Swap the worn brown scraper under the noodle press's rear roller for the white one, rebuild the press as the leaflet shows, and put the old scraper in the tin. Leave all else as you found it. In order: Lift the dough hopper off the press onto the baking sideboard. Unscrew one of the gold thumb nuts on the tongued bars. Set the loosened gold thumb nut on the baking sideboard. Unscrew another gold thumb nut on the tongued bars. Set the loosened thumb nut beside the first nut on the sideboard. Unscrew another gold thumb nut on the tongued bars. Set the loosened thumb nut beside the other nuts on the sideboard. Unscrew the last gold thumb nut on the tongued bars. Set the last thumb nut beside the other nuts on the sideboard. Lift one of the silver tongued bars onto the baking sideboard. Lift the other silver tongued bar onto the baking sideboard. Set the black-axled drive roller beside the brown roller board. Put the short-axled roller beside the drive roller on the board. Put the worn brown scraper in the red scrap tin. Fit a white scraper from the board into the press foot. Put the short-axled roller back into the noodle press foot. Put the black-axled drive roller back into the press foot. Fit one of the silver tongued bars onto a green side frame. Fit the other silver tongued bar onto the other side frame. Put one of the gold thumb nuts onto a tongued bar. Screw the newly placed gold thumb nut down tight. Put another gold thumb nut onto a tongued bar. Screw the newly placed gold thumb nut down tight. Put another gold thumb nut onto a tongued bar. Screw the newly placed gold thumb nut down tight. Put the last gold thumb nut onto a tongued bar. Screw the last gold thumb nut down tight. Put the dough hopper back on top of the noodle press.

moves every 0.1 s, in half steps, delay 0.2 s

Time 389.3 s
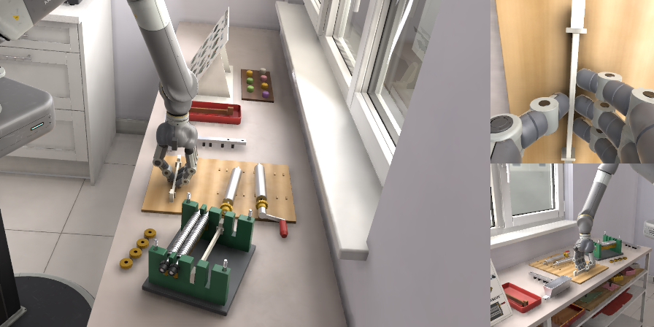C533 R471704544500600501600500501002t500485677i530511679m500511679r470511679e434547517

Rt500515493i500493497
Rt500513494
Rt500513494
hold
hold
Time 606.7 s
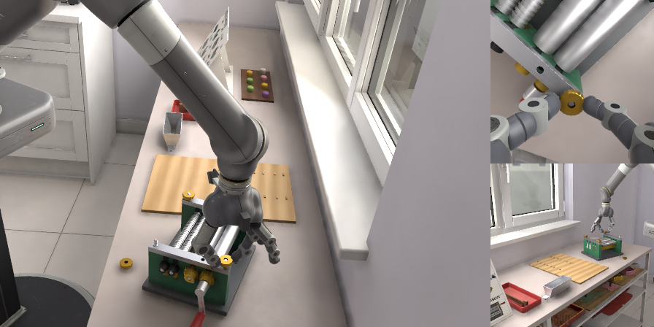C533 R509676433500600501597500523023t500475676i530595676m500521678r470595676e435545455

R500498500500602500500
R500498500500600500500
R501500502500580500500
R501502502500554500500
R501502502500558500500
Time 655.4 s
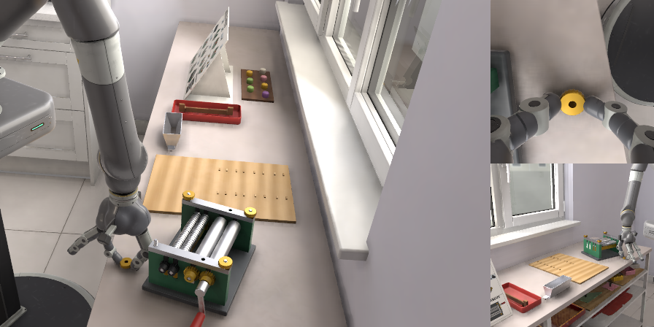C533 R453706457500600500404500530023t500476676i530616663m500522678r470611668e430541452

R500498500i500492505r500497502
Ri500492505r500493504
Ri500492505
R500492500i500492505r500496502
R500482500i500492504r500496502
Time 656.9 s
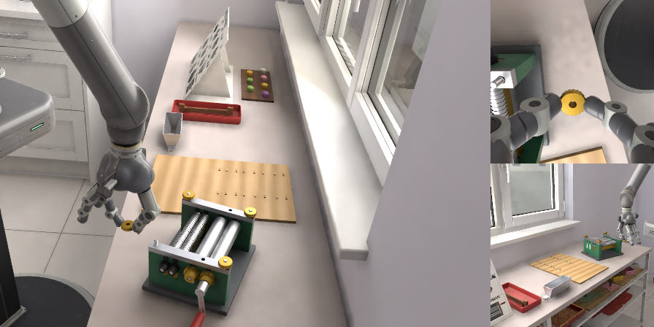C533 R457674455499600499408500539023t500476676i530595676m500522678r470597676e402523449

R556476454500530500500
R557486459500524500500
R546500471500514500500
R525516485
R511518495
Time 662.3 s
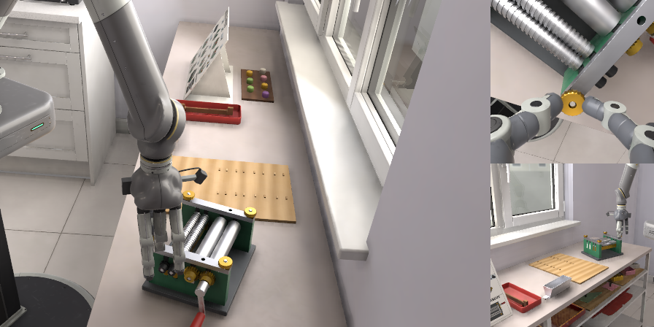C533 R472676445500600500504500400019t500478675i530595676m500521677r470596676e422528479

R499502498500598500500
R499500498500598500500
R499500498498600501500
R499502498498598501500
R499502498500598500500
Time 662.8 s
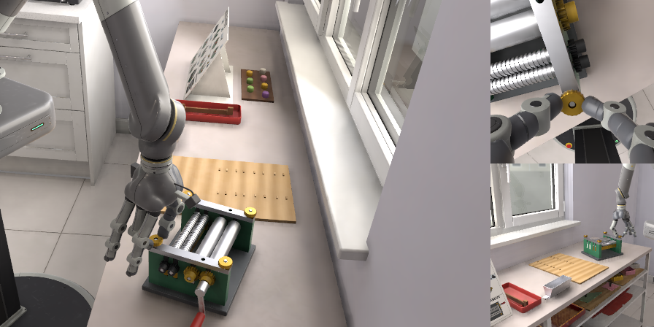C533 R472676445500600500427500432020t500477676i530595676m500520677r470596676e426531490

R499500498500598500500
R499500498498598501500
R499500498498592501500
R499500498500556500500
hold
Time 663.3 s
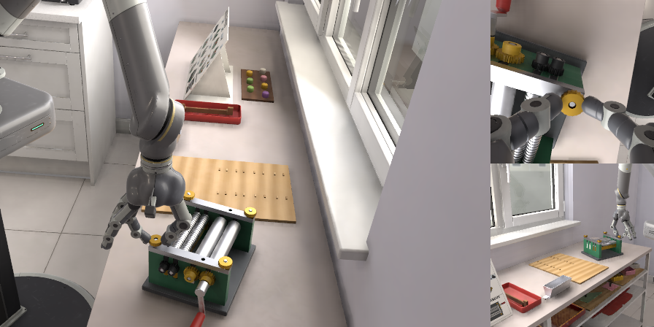C533 R472676444500600499404500529020t500477676i530595676m500520677r470596676e430538502

hold
hold
Rt500505498m500494498
R499502498498500501500t500499500m500499500
Rt500498500m500501500
R498500499500492500500t500497500m500502500
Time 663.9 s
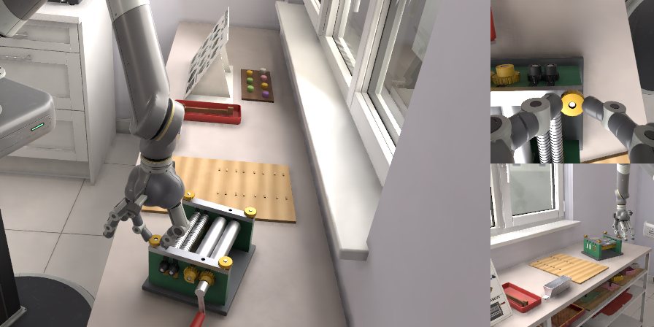C533 R472676444500600499407500536020t500477676i530595676m500521677r470596676e431538504

R498500499500454500500t500496500m500503500
R500500500500416500500t500493500i500509496m500506500r500508496
R500500500500400500500i500517491m500506500r500516490
R500500500500396500500t500494500i500523486m500504500r500517490
R501500502502396501500t500498500i500519487r500516489
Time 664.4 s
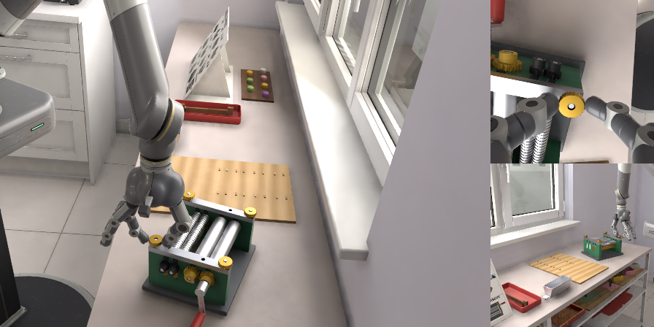C533 R472676444500600499401500483033t500470676i530603673m500527678r470603673e428534496

R500498500502396501500r500514490
R500498500500398500500t500501500i500507494r500510492
R498500501500398500500i500504496
R500500500500398500500i500503497r500503497
R500500500502398499500i500503497
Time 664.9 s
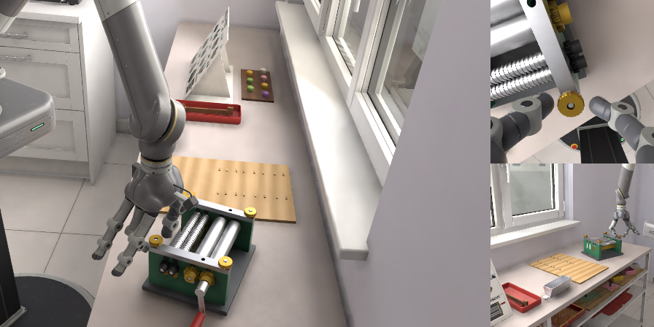C533 R472676445500600499453500412037t500468676i530622660m500529678r470623659e424529484

R500500500502398499500i500505496
R500498500500398500500
R500498500500398500500i500503497
R498500501501398502500
R499500498501398502500
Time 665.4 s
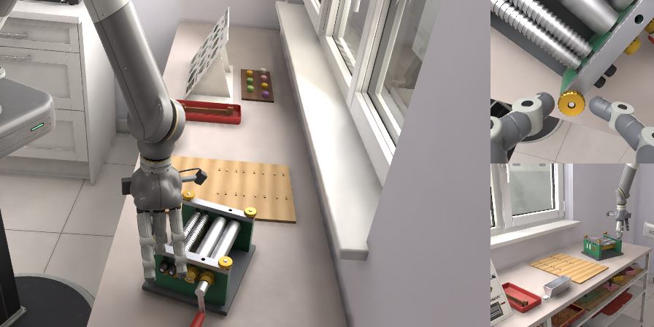C533 R472676445501600500558500418037t500469676i530625657m500529678r470625657e420527473

R499500498500398500500
R500500500500398500500
R500500500500398500500
R500500500500398500500
R500500500501398502500
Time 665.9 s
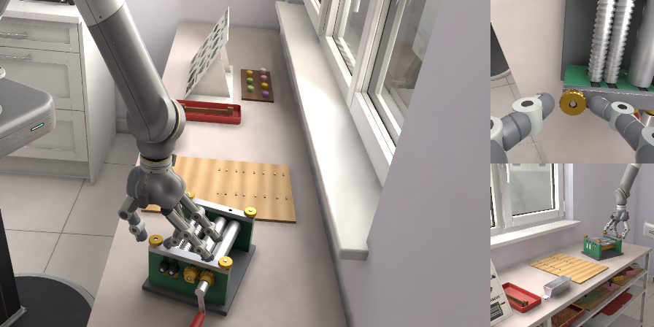C533 R471676445500600500600500495037t500469676i530625657m500529678r470625657e417526464

R499500498501398502500
R499500498502398499500
R500500500502398499500
R500500500500398500500
R500500500500398500500
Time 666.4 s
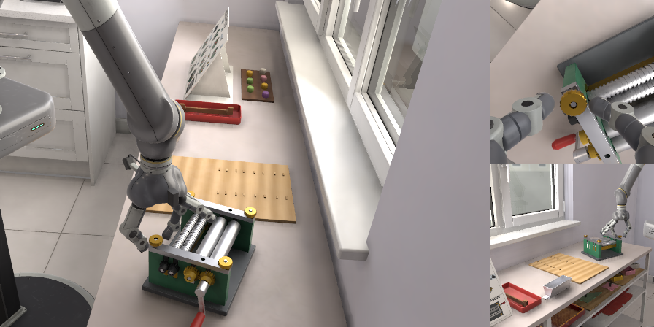C533 R471676444500600500550500587037t500469676i530625657m500529678r470625657e414527455

R500500500500398500500
R500500500500398500500e493506475
R500500500500396500500
R500500500500396500500
R499500498500406500500
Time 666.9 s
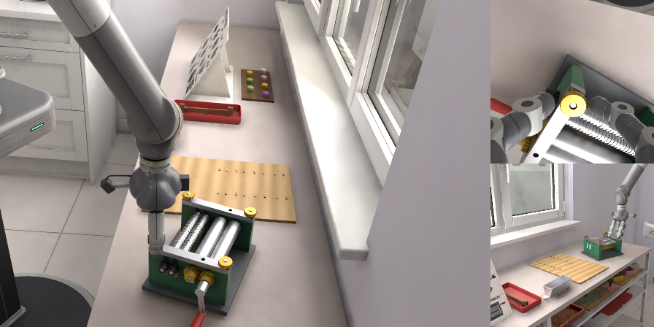C533 R471676444500600499453500588037t500469676i530625657m500529678r470625657e411528446

R500500500500444500500
R501500502500482500500
R501500502
hold
Rt500504500m500497500
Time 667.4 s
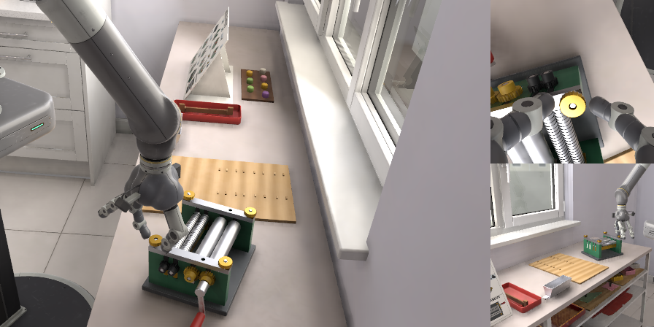C533 R472676444500600499419500558037t500469676i530625657m500529678r470625657e409530442

Rt500505500m500496500
Rt500505500
Rt500505500m500496500
Rt500505500m500496500
Rt500501500m500496500
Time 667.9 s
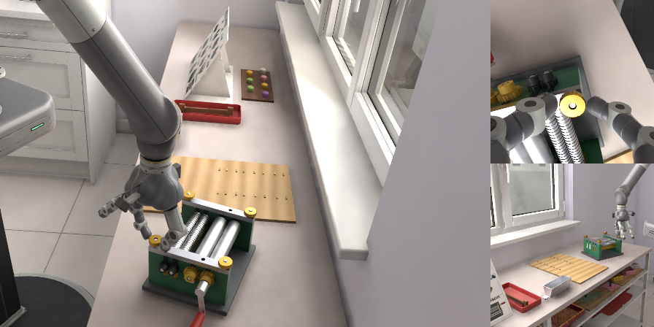C533 R472676444500600499419500559027t500474676i530625657m500524678r470625657e409530442

Rt500502499i500499501m500497499r500499501
Rt500506498i500494505m500491497r500494505
Rt500510496i500493506m500485494r500493506
Ri500492506r500492506
Rt500511497i500492506m500485495r500492506
Ri500492506r500492506
Ri500492505r500492505
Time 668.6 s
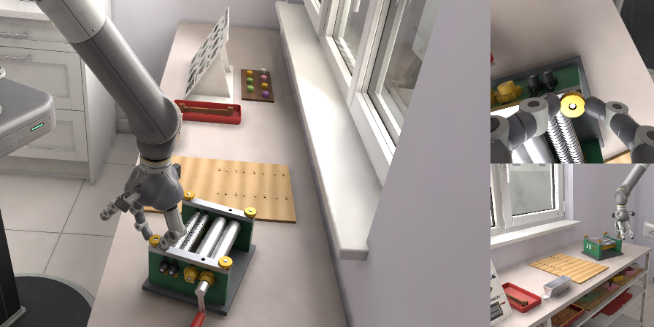C533 R472676444500600499419500559024t500476675i530616664m500523677r470616664e409530442

Ri500492505r500492505
Ri500492505r500492505
R500500500500506500500i500492505r500492505
R500500500500544500500i500492505r500492505
R498500501500584500500i500492504r500492504
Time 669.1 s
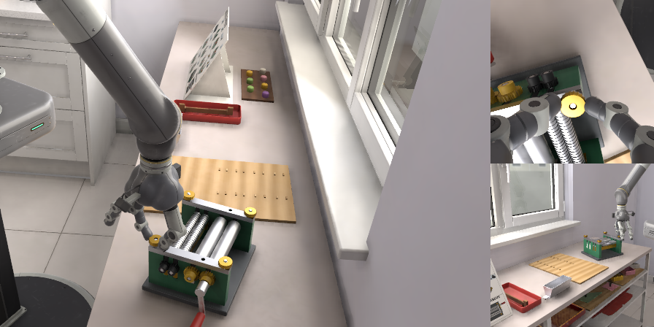C533 R472676444500600499419500559024t500476676i530605671m500523677r470605671e409530442

R498500501500602500500
R498500501500604500500
R498500501500604500500i500497501r500497501
R500500500500604500500
R500500500500602500500
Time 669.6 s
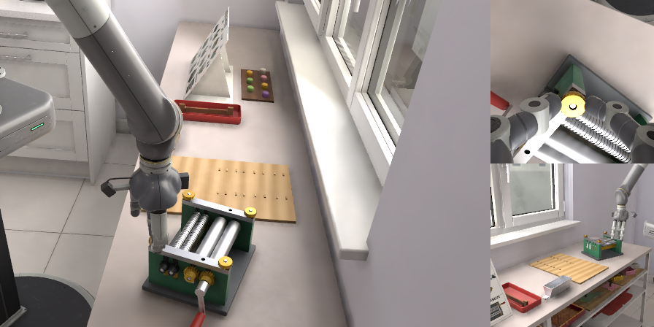C533 R471676444500600500500500600023t500476676i530596676m500523677r470596676e412528450

R500500500500602500500
R499500498500604500500
R499498498500602500500
R499498498500602500500
R500500500500604500500
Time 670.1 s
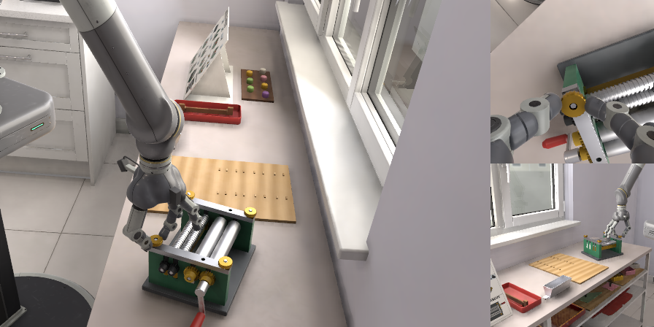C533 R471676445500600500578500562023t500477676i530594676m500523678r470594676e415526459

R500500500500604500500
R499500498500598500500
R499500498500574500500
R499500498498552501500
R499502498498564501500
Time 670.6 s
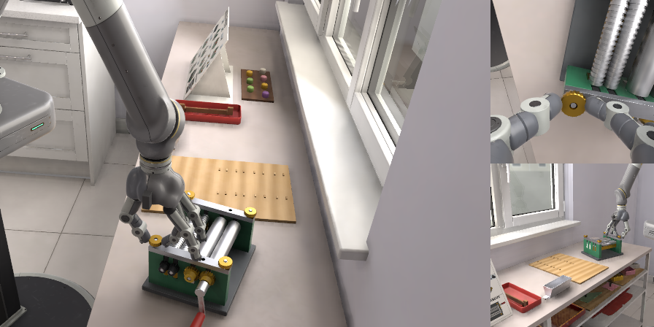C533 R471676446500600501596500471023t500477676i530594676m500523678r470594676e418526467

R499502498500586500500e513504534
R499500498500596500500
R499500498500598500500
R498502499500598500500
R498502499500598500500
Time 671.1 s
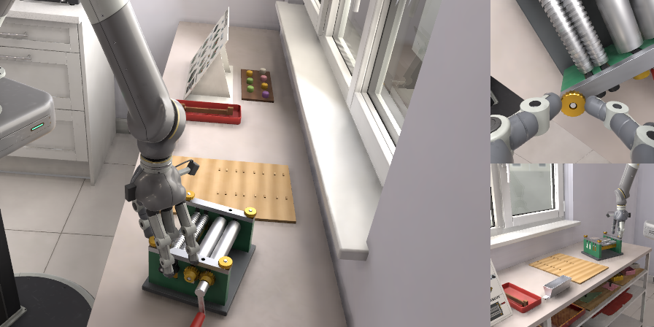C533 R472676446501600500541500409023t500476676i530594676m500523678r470594676e421527475

R498500499500598500500
R498500499500598500500
R498502499500598500500
R498502499498598501500
R496500499498598501500
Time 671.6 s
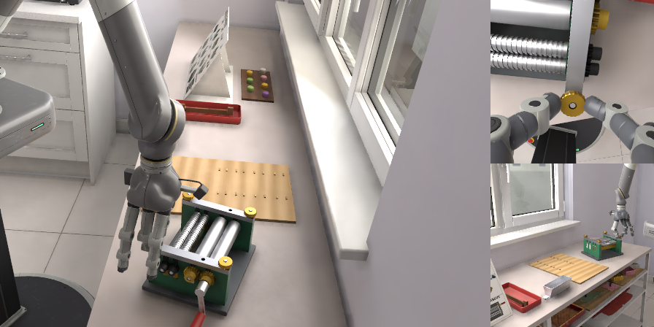C533 R473676445501600500449501414023t500476676i530594676m500523678r470594676e424530485

R496500499500598500500
R498502499500600500500
R498502499501598502500
R498500501500598500500
R498500501500592500500
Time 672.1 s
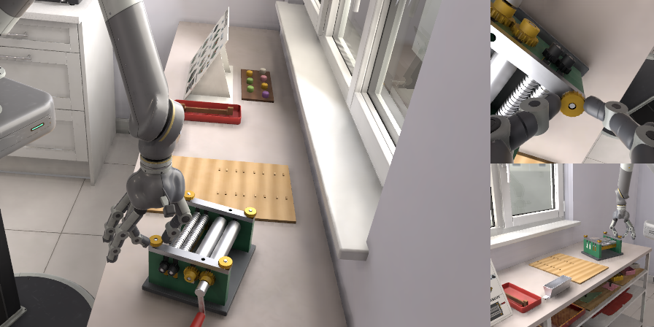C533 R472676444500600499400500492023t500476676i530594676m500522677r470594676e429535497

R498500501500556500500
hold
hold
R498498501t500508497m500489496
R496498501t500503499m500496499
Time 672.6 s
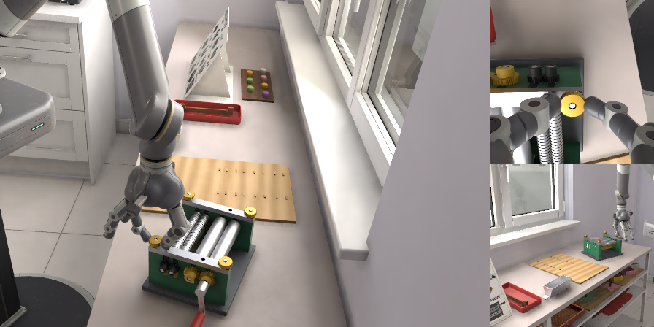C533 R472676444500600499407501536023t500476676i530594676m500522677r470594676e431538503

Rt500499500m500501500
R498498501501494502500t500498500m500502500
R498498501501456502500t500498500m500504500
R498500501500416500500t500497500m500505500
R500500500500398500500t500495499i500514493r500514493
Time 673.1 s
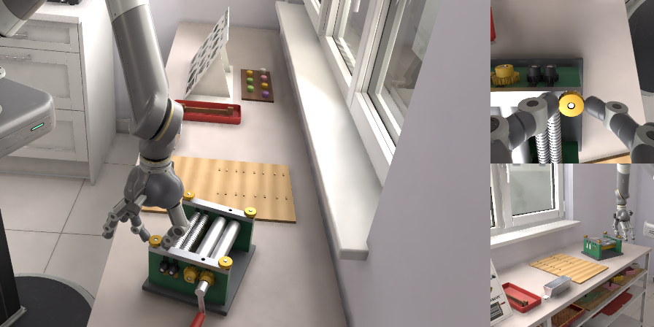C533 R472676444499600499404500529027t500473676i530594676m500523678r470594676e430537501

R500500500500396500500t500495499i500520489m500503500r500517491
R500500500502398499500i500522486r500517490
R500498500502396499500t500499500i500516489r500516489
R500498500500396500500t500501500i500512491r500513490
R500500500500398500500r500511492
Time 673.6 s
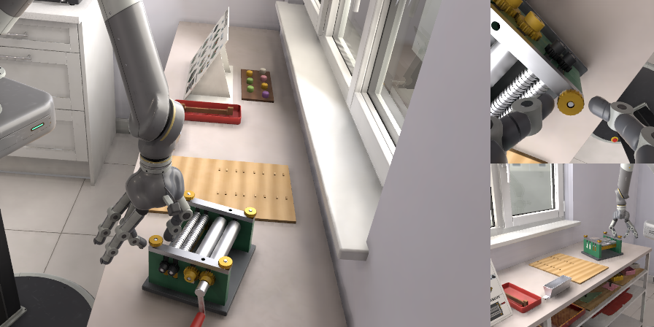C533 R472676445500600499422500437038t500468676i530614665m500528678r470611667e425531488

R500500500500398500500i500504497r500506495
R499498498500398500500
R500500500502398501500r500501499
R500500500502398501500i500501499
R500500500500398500500
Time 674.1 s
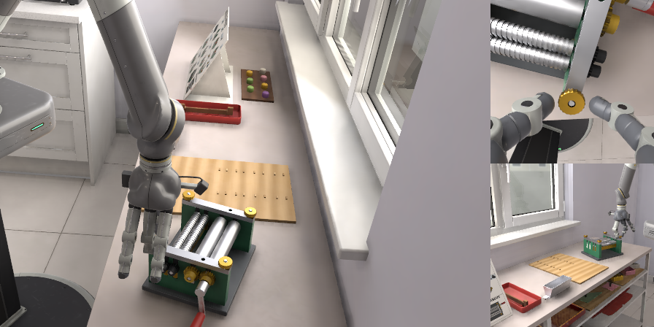C533 R472676445501600500512500401037t500469676i530623658m500529678r470624657e421528477

R498500501500398500500i500502498
R500500500500398500500
R501500498500398500500
R500500500501398502500
R500500500502398501500i500503497
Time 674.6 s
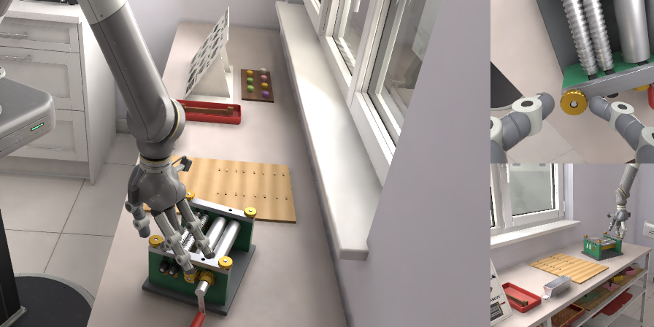C533 R471676445500600500590500456037t500469676i530623659m500529678r470624657e418526468

R500500500502398499500
R499500498500398500500
R498498501500398500500
R500500500500398500500
R499500498500398500500
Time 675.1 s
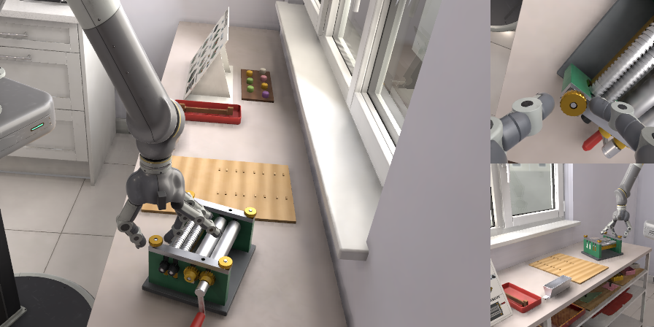C533 R471676445499600500580500561037t500469676i530622659m500529678r470624657e415527458

R500500500501398502500
R500500500501398502500
R500500500500398500500
R500500500502398499500e491504474
R500500500502398499500
